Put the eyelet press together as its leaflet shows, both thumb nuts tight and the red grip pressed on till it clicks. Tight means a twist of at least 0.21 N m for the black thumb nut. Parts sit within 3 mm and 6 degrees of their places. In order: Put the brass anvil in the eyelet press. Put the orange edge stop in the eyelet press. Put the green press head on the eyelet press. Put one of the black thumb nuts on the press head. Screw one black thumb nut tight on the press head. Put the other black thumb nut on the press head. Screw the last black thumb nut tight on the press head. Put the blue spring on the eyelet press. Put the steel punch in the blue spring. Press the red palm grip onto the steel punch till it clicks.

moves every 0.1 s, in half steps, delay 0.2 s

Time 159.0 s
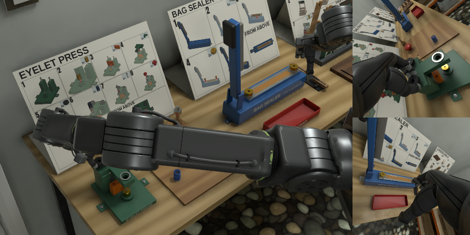C543 R584666476500600500495500600081t513490603i518589604m503589605r489590602l476588586e661610449 L454707429501600500433500426017t514477604i520448605m506446605r491464547l482465543e484628370

Lt501500500i500501500m500501500
Lt500501500i500499500m500499500
L500500500t500502500i500499500m500499500
Lt500502500i500498500m500498500
Lt500502500i500497500m500497500
Lt499508500i500490500m500491500r500500502l500500501
Lt499507500i499488500r500501503l501502503
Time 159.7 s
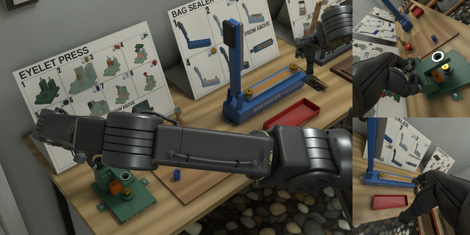C543 R584666476500600500495500600081t513490603i518589604m503589605r489590602l476588586e661610449 L454707429500600500433500426022t514480605i521446606m506444605r491464547l482465543e484628371

Lt499505500i499492500r500502506l501502505
Lr500501503l500501502
Ll500500501
Lr500500502l500500501
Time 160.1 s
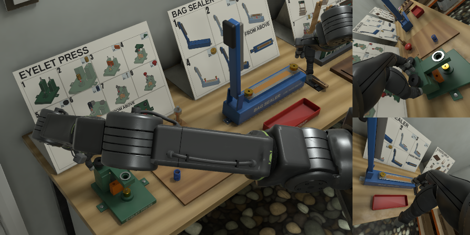C543 R584666476500600500495500600081t513490603i518589604m503589605r489590602l476588586e661610449 L454708429500600500433500426039t513487605i520435606m506435605r491465550l482467546e484628371

L502498498500490502500t500499500l501501502
L502498500500472502500
L502498500500446502500r500500502
L504496499500418500500l500500501
L502498498500400500500
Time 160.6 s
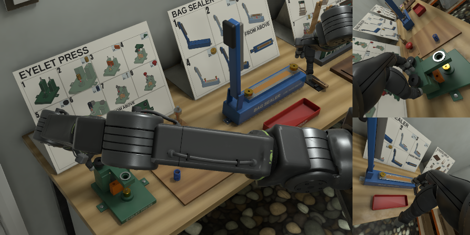C543 R584666476500600500495500600081t513490603i518589604m503589605r489590602l476588586e661610449 L454708430500600500437500422039t513487605i520434606m506435605r491466554l482468549e484627370

L501498496502390500500
L501498496502386500500
L502498498500384500500
L502496498500384500500
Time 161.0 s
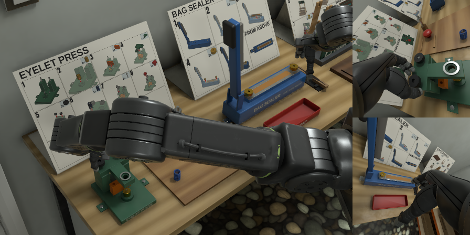C543 R584666476500600500495500600081t513490603i518589604m503589605r489590602l476588586e662610449 L454708430500600500484500401039t513486605i520434606m506435605r491466555l482468549e488617366

L502496498500384502500
L502496498500386502500
L502498498498386502500e522462587
L502500498498386502500
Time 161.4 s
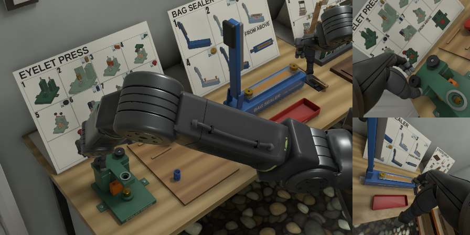C543 R584666476500600500495500600081t513490603i518589604m503589605r489590602l476588586e661610449 L454707430501600500550500414039t513486605i520434606m506435605r491466555l482468549e492607369

L502500498498386502500e523480606
L502500498500386500500
L502500498500386500500
L504500497500386500500e507518572
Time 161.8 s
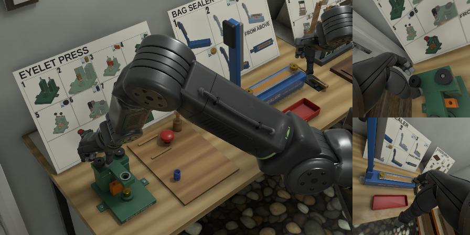C543 R584666476500600500495500600081t513490603i518589604m503589605r489590602l476588586e661610449 L453707430500600500593500464039t513486605i520434606m506435605r491466555l482468549e496602383

L504500497500386500500
L504498499500384500500
L506498499500384500500e485548541
L504498499500386498500
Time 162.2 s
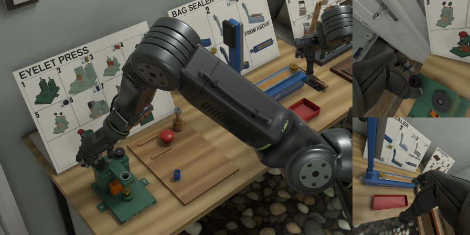C543 R584666476500600500495500600081t513490603i518589604m503589605r489590602l476588586e661610449 L453707429499600500595501530039t513486605i520434606m506435605r491466555l482468549e497603396

L504500499500386498500e498548553
L504500499502396500500e510540563
L504498499502414500500e513534559
L504498501502440500500
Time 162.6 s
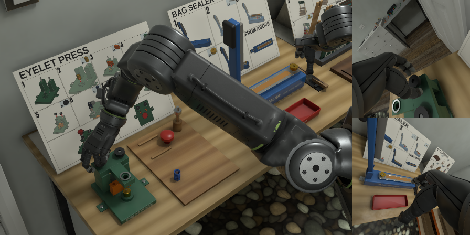C543 R584666476500600500495500600081t513490603i518589604m503589605r489590602l476588586e661610449 L453708429500600499555501583039t513486605i520434606m506435605r491466555l482468549e495611403

hold
hold
hold
Lt500495500i500506500m500505500
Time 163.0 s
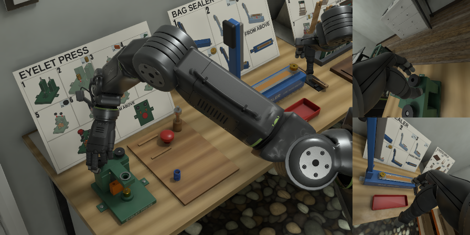C543 R584666476500600500495500600081t513490603i518589604m503589605r489590602l476588586e661610449 L453708430500600500517500598039t513486605i520434606m506435605r491466555l482468549e497615410

hold
Lt500495500i500506500m500505500
Lt500495500i500506500m500506500
Lt500495500i500506500m500505500
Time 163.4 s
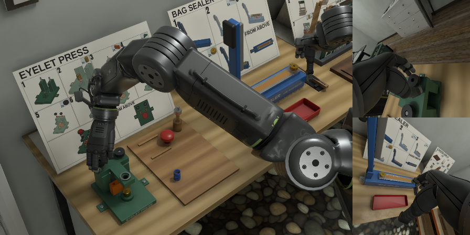C543 R584666476500600500495500600081t513490603i518589604m503589605r489590602l476588586e661610449 L453708429500600500516500599032t513483605i520439606m506438605r491466555l482468549e497616410

Lt500495500i500506500m500506500
Lt500500499i500506500m500501500
Lt500494499i500504499m499503499
Lt501485496i499507497m499507497r500500498l500499499
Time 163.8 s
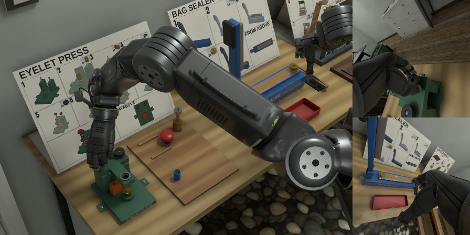C543 R584666476500600500495500600081t513490603i518589604m503589605r489590602l476588586e661610449 L453708429500600500517500599023t513480605i520445606m506444606r491466555l482468549e497616410

Lt502476493i498510496m499510496l501500498
L502496498500506500500t502476492i498511496m500510496r500500498e506498509
L502496498500520500500t502476492i498512496m500510496r500500498l501500498
L502496498500540500500t502477492r500500498l500500498
L502498500500562502500r500500498
L502498500500576502500t502480494i499511497m500509497r500500498l500500498
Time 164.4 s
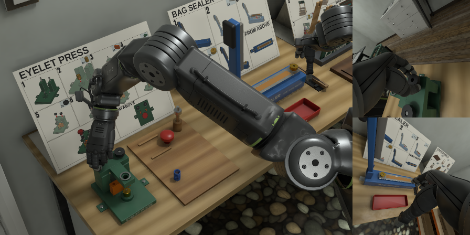C543 R584666476500600500495500600081t513490603i518589604m503589605r489590602l476588586e661610449 L453708430500600500520500598020t513478605i519446605m505445605r491466553l483468547e497615410

L502496500500584500500t502483495i499510497m500508497r500500498e509462480
L502496500500586500500t502480494i499511497m500509497r500499498l500499498e502466469
L502498500500586500500t502478492i499512496m500510496r500499498e494472456
L502498500500586500500t503476492r500499498e491478451
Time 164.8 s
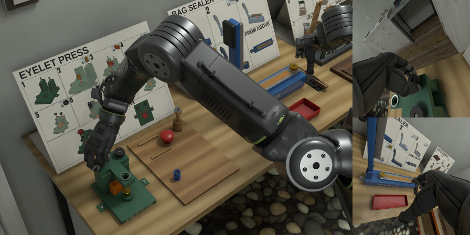C543 R584666476500600500495500600081t513490603i518589604m503589605r489590602l476588586e661610449 L453708430500600500557500582020t512478605i520446606m505445605r491466550l482467545e499609408

L502498500500586500500l500499499
L502498500500586500500i498511496r500499499
L502498500500586500500
L502498500500586500500
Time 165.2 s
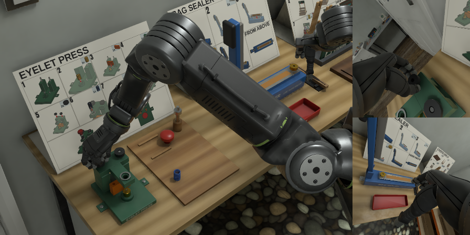C543 R584666476500600500495500600081t513490603i518589604m503589605r489590602l476588586e661610449 L453708430500600500590500544019t512478605i521447605m505446605r492465548l482466544e499604401

L502498500500586500500
L504498499500586500500
L504496499500586500500
L504496499500586500500
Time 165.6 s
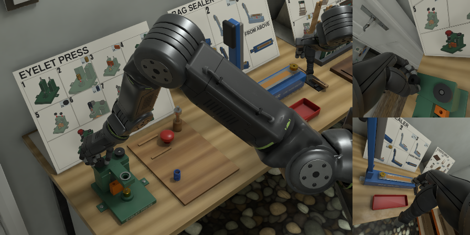C543 R584666476500600500495500600081t513490603i518589604m503589605r489590602l476588586e661610449 L453708430500600499600500495019t512479605i520447605m505446605r492464548l482466543e498601393

L504496499502586500500
L504496499502586500500
L504496499502586500500
L504496499500586502500
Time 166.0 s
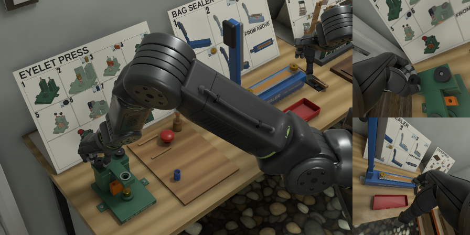C543 R584666476500600500495500600081t513490603i518589604m503589605r489590602l476588586e661610449 L453708430500600499585499447019t512479605i520447605m505446605r492464548l482466543e495602380

L504496499500586502500t504476491r500499499l500499500
L504496499500586502500
L504496499500586500500
L504496499500586500500e480552477
